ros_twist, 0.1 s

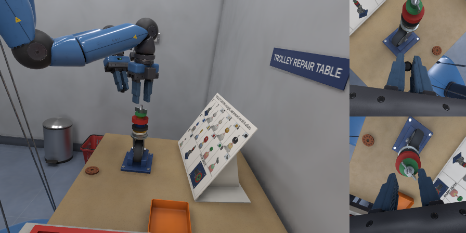R 509 -33 271, 1 1 -100, 86 51 1, 36. L 449 101 275, 24 -51 -82, -90 -43 0, 15. Base. Camera 420 -837 499, 24 91 -33, 97 -22 12

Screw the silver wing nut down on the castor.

right_twist: {linear: {x: -0.127, y: -0.121, z: -0.008}, angular: {x: 0.32, y: 0.00, z: -0.51}}
right_gripper: {position: 0.058}
left_twist: {linear: {x: 0.068, y: -0.148, z: -0.004}, angular: {x: 0.00, y: 0.00, z: 0.00}}
left_gripper: {position: 0.000}
cmd_vel: {linear: {x: 0.000, y: 0.000}, angular: {z: 0.00}}
